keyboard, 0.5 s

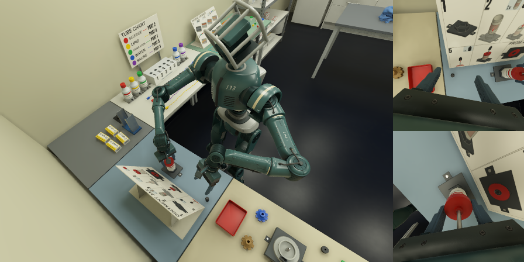R -246 961 543, -1 100 0, -81 -1 -59, 58. L -45 838 343, -36 90 -24, -55 1 84, 80. Base. Camera 1060, -7 78 62, 100 8 0

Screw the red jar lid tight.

R> d1 w2 k1 e59 x5
